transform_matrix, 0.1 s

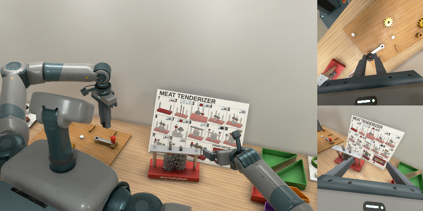R 608 -273 227, 65 53 -55, 63 -78 0, 128. L 584 266 163, 0 0 -100, 34 94 0, 28. Base. Camera -460 -565 1169, 73 39 -57, 49 -87 2
right matrix: 0.423 0.629 0.652 0.608 0.345 -0.777 0.527 -0.273 0.838 0.002 -0.545 0.227; gripper: 0.128
left matrix: -0.942 0.335 0.002 0.584 0.335 0.942 0.003 0.266 -0.001 0.003 -1.000 0.163; gripper: 0.028
base: 0.000 0.000 0.000

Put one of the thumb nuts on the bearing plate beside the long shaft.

right matrix: 0.422 0.629 0.652 0.608 0.344 -0.777 0.527 -0.273 0.839 0.002 -0.545 0.228
left matrix: -0.993 0.115 0.000 0.585 0.115 0.993 0.004 0.235 0.000 0.004 -1.000 0.183; gripper: 0.000
